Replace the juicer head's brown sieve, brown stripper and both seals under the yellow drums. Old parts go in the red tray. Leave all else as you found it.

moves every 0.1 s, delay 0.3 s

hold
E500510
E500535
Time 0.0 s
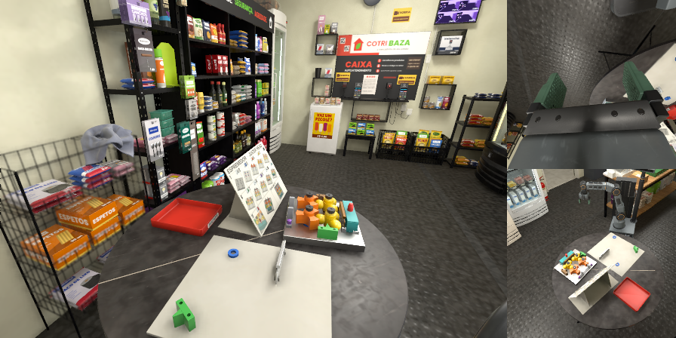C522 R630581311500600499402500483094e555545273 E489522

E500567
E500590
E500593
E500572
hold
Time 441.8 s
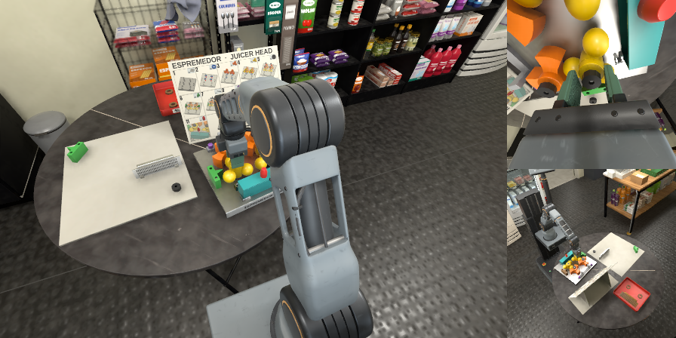C549 R489639385501600500533499406039e516546315 E480549

hold
hold
hold
hold
R500501500500522500500
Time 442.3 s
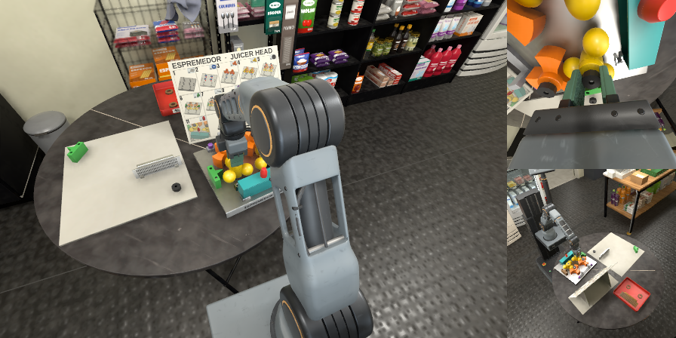C549 R489639385501600500533499406027e516546315 E480549

R500501500500543500500
R500501500500552500500
R500501500500552500500
R500501500500553500500
R500501501500553500500
R500501501500552500500
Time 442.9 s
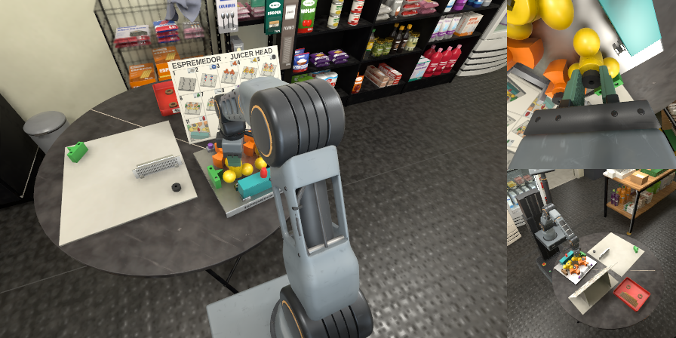C549 R490639385500600499485499401027e516546316 E480549

R500501501500552500500
R500501501500553500500
R500501501500549500500
R500501501500531500500
R501501501500512500500
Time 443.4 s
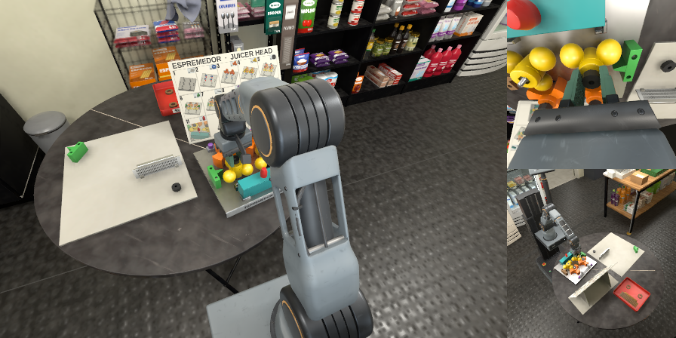C549 R490639385500600499411499455027e516546316 E480549

hold
hold
R500501501500508499500
R500501501500515499500
R500501501500518500500
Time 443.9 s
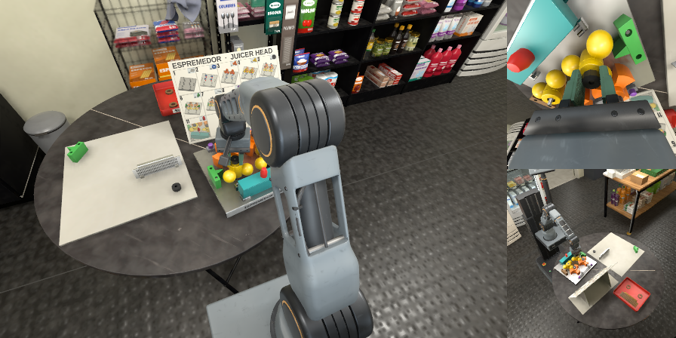C549 R490639385499600500400499501027e516546316 E480549

R501501501500519500500
R501501501500519499500
R501501501500517499500
R501501501500511500500
hold
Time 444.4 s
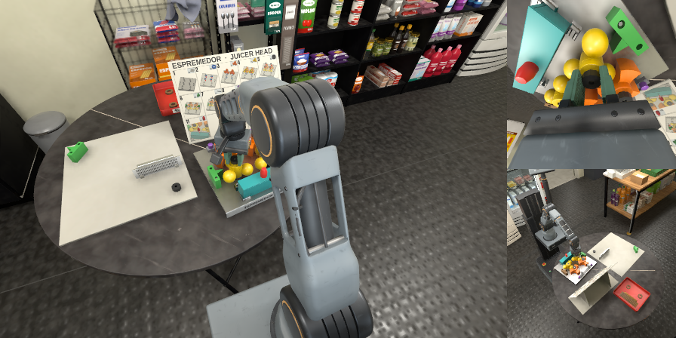C549 R490639385499600500403499526027e516546316 E480549

hold
R500501501500507499500
R500501501500515499500
R500501501500519500500
R501501501500519500500
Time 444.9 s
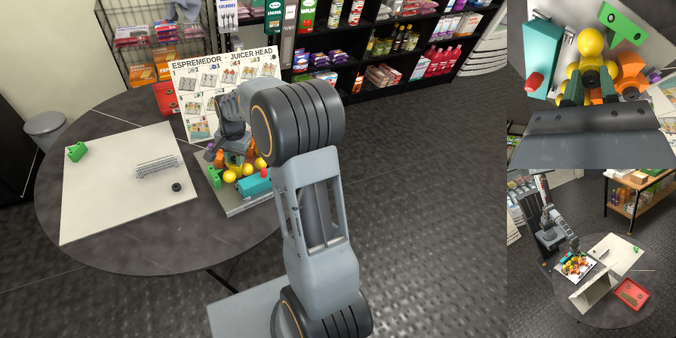C549 R490639385499600500409499542027e516546316 E480549

R501501501500519500500
R500501501500517500500
R500501501500511500500
hold
hold
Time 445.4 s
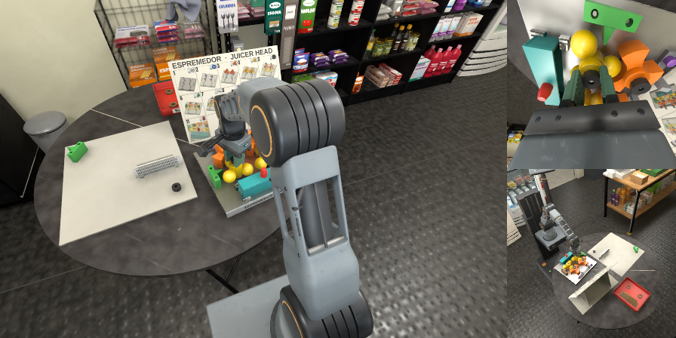C549 R490639384499600500427499568027e516546315 E480549

R500501501500508500500
R500501501500516500500
R501501501500520500500
R501501501500519500500
R501501501500512500500
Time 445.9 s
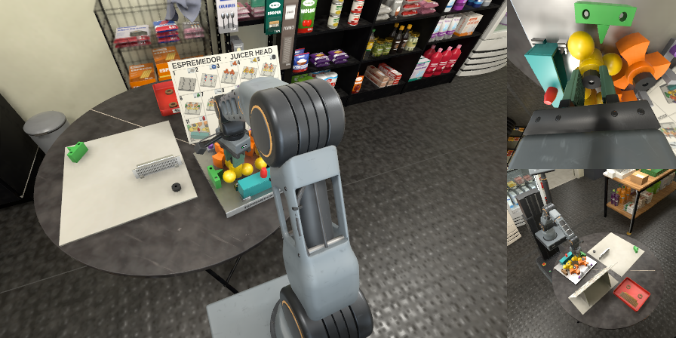C549 R490639384499600500437499577027e516546316 E480549

hold
hold
R500501501500505500500
R500501501500507500500
R500501500500508500500
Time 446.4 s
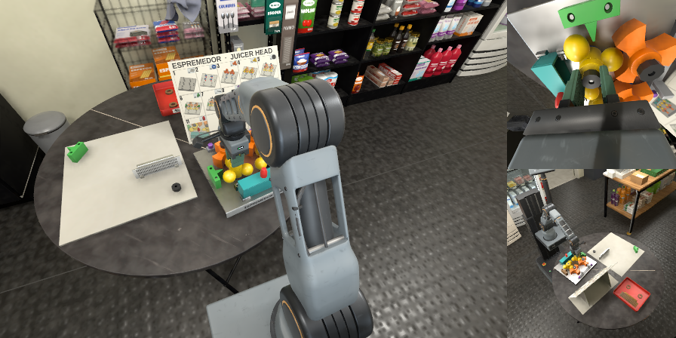C549 R490639384499600500455499589027e516546316 E480549

R500501500500508500500
R500501500500506500500
hold
hold
hold
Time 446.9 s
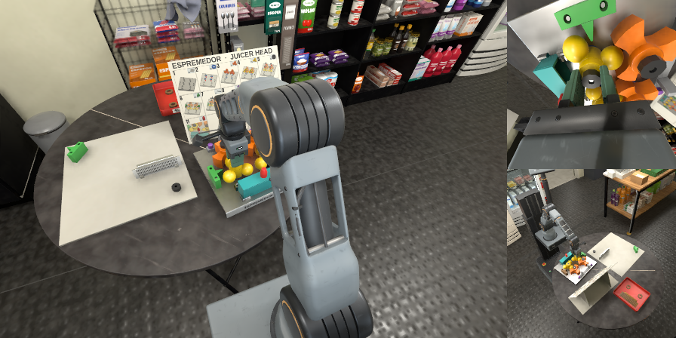C549 R490639384500600500462500593028e516546316 E480549

R500500500
R500499500
R500498500
R500497500
hold
hold
R500497500500502500514
R500497500500502500512
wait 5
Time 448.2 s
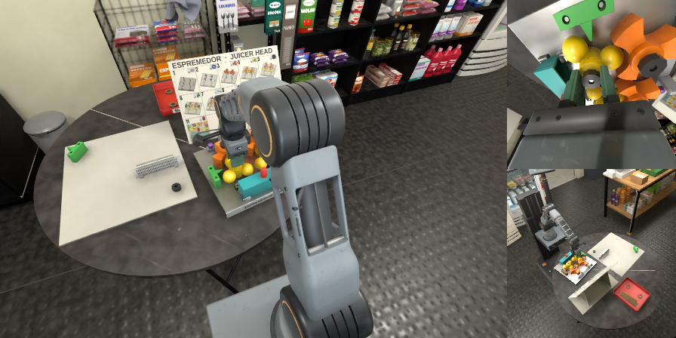C549 R490639384500600500464499593028e516546315 E480549

hold
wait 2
R500493500500498500500
R499485500500495500500
R496479499500491500500
R493478499500488500500
